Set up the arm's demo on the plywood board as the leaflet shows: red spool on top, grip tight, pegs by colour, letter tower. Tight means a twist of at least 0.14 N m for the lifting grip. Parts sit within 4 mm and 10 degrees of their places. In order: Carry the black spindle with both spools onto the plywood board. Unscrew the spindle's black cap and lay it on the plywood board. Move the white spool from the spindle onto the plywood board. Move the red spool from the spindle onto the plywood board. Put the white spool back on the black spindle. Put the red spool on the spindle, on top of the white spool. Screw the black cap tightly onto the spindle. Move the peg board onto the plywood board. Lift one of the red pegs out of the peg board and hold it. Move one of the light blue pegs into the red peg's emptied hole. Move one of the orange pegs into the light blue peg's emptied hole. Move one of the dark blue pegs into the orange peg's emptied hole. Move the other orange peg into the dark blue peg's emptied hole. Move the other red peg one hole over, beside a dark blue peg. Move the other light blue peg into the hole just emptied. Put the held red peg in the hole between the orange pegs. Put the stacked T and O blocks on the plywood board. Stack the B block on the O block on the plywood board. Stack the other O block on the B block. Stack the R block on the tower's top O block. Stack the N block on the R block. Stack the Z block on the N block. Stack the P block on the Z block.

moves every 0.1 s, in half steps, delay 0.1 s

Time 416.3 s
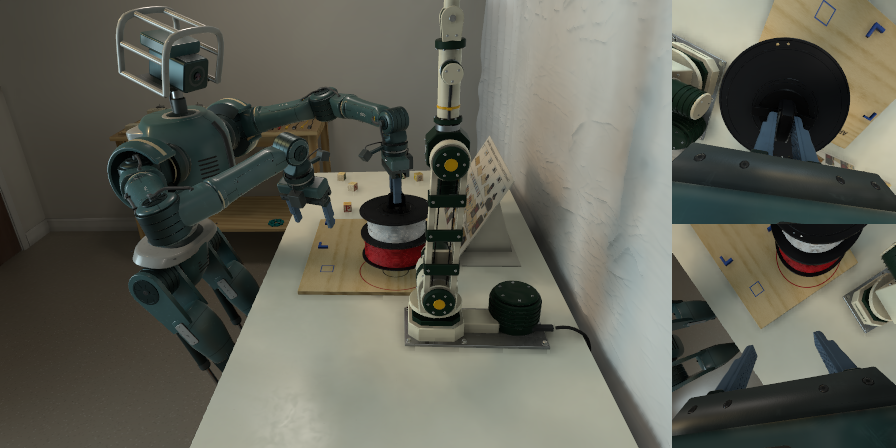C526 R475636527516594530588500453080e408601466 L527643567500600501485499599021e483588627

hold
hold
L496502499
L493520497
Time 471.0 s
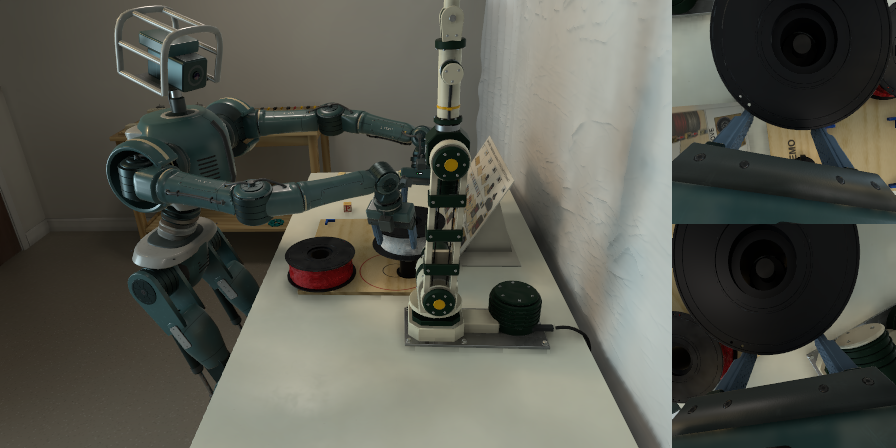C526 R526663540517595527590497456080e445612506 L545664584488594469410502543080e486604636

R502534510 L493536487
R502534510 L493534487
R501526512 L491528490
R495518513 L486522491
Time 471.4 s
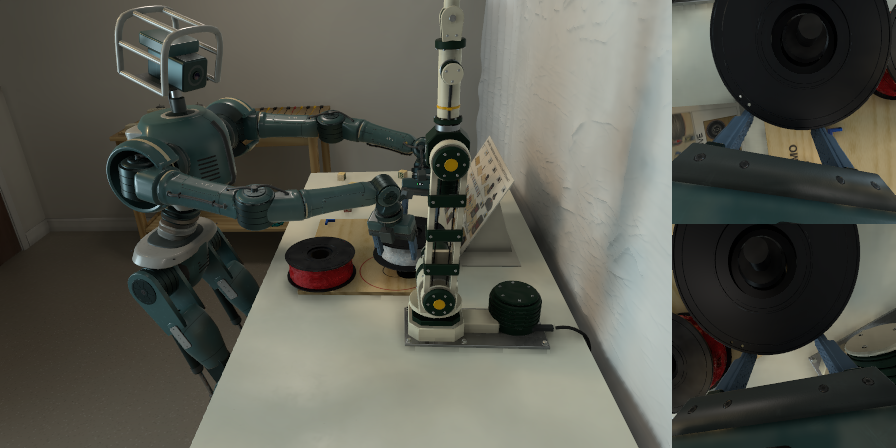C526 R526672540516595527589497455080e444616507 L545674584488594468410502543080e486608635

R489508517 L480510494
R482500519 L473502498
R478494519 L469498499
R478494519 L469496499
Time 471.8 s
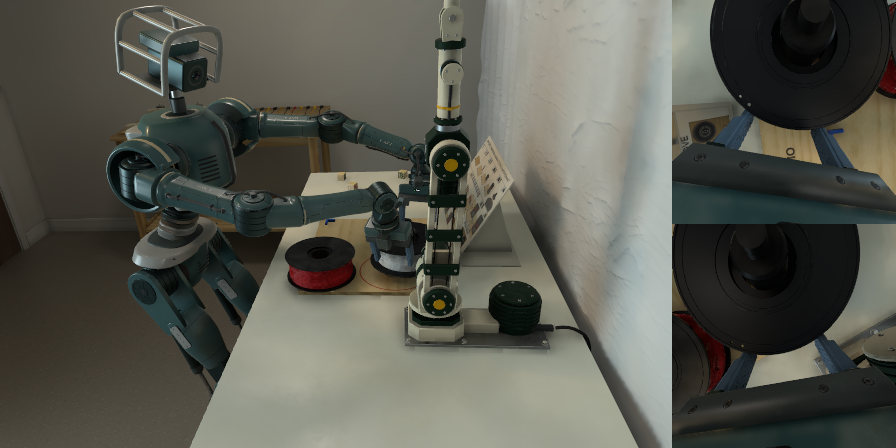C526 R522674542517595527589497455080e442618503 L541676586488594468410503543080e486607643

R484498518 L474498496
R491502514 L482502494
R498512511 L490512490
R502520510 L491522490
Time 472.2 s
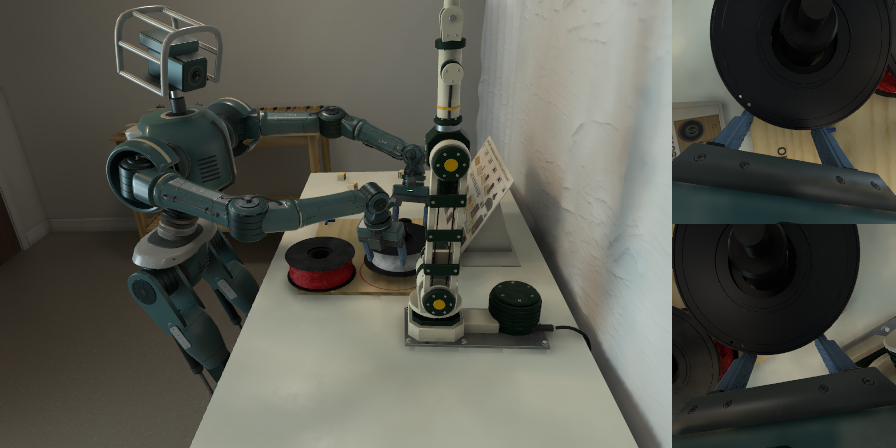C526 R519676543517595527589497455080e441619500 L539677587488594468410503543080e486607647

R502522510 L493526489
R500516510 L491520490e500506492
R497508513 L488512491
R493500514 L484502493
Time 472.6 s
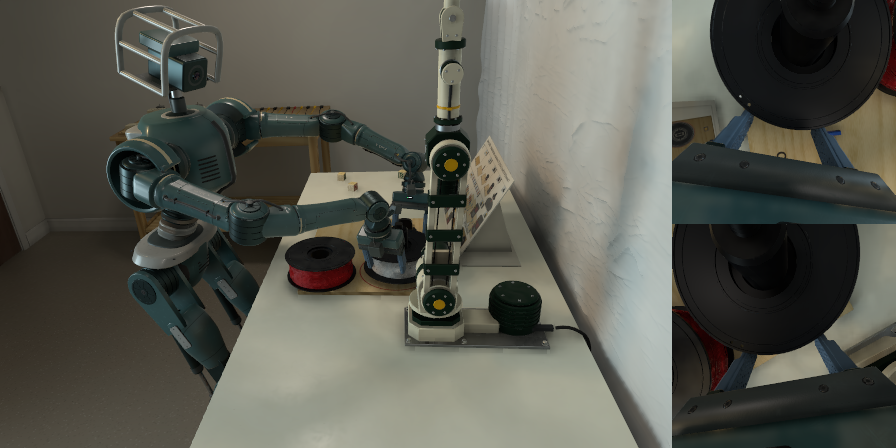C526 R519682543517595527589497455080e440621501 L538683587488594468410503543080e486609646

R493496514 L482498494
R495494513 L484496493
hold
hold
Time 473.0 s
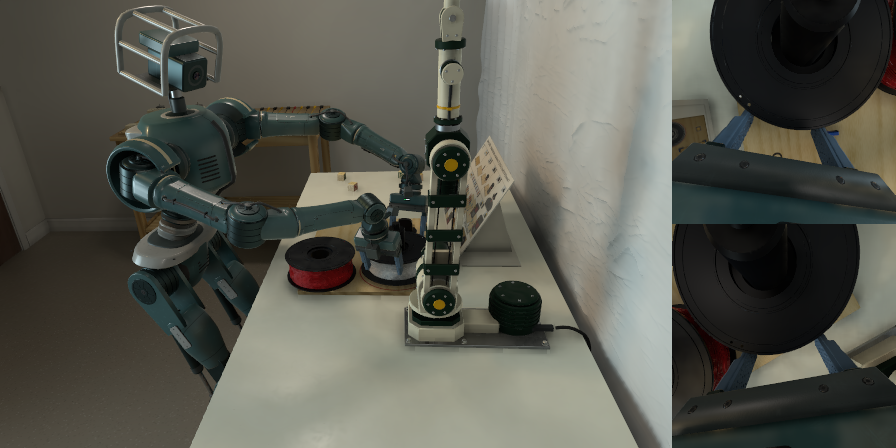C526 R517682544516595527590497455080e440622500 L536684588488594468410503543080e486609649

R502492508
hold
R502494508 L493494487
R504500507 L495500487
R504506507 L495506487
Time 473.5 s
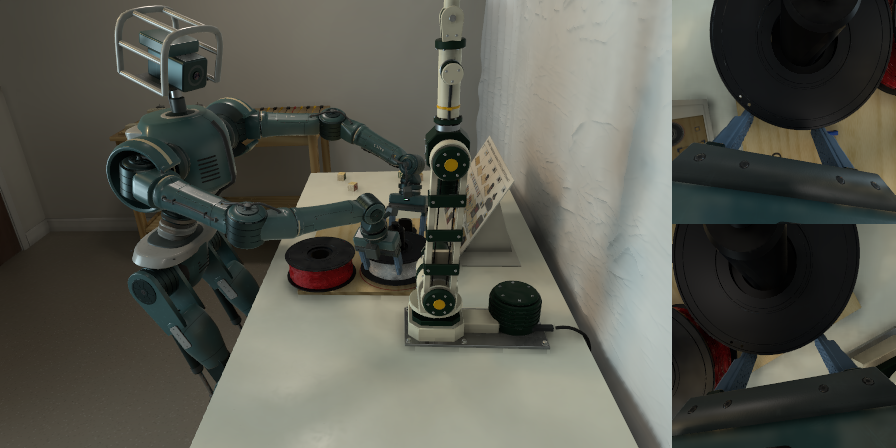C526 R517683544516595527589497455080e440622500 L536685588488594468410503543080e486609649

R504510507 L495512487
R502512508 L495514489
R499504506504502499500 L499508496498506502500
R494500501504502501500 L503504505
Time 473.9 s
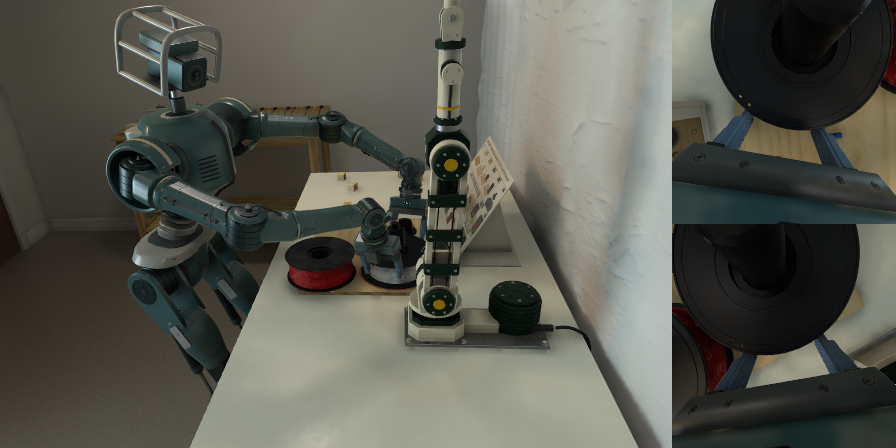C526 R517685544517594528589497455080e439623500 L537687588487594468410502544079e486611647

R491498496504502501500 L509502514502506502500
R488494491504504501500 L512498518502506502500
R490478490 L509480512
R491460490 L503460512
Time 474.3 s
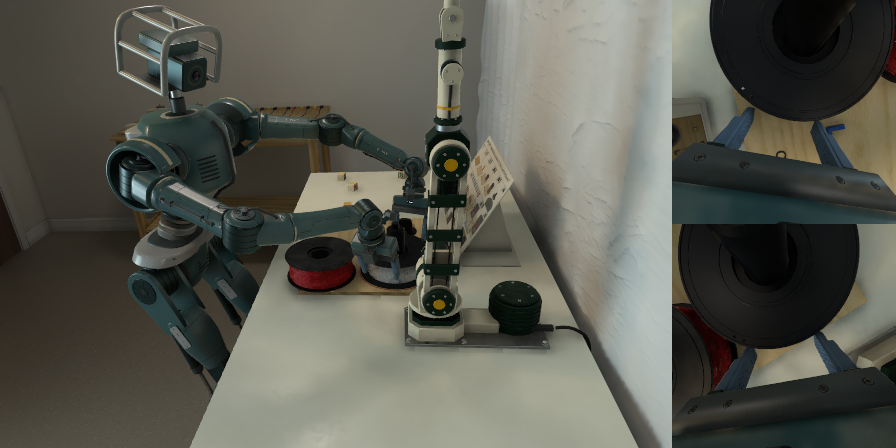C526 R515682542517594530588499453080e437623496 L539684591484594470412501547079e486611645

R479444488500496500500 L485446514500496500500
R464444488500492502500 L460444515500492502500
R448466489500488502500 L432464516502488500500
R437488494500484500500 L410488512500484500500e481460588
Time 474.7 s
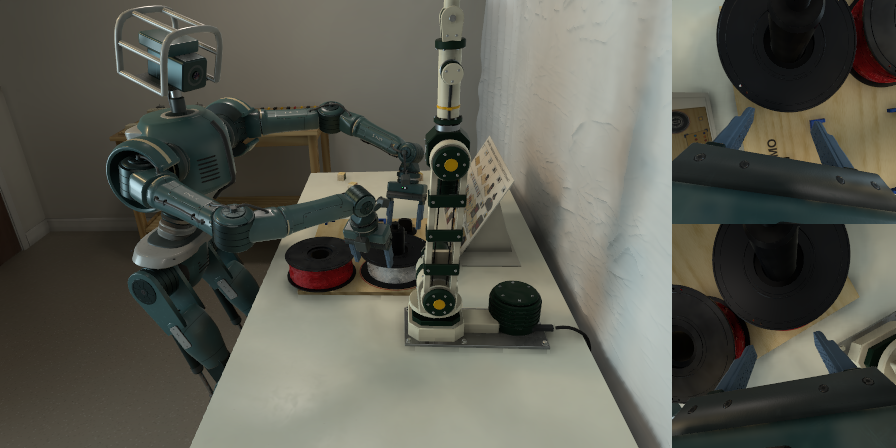C526 R507672540515594531591500458080e433619488 L530675593487594469409501542079e485602659

R429500496500482500500 L396500511498482502500e477466579
R423502495500480502500 L381502511500480502500e472466574
R417502496500478502500 L371502511500480500500e470468566
R413502497500478500500 L369502509498480500500e471472554
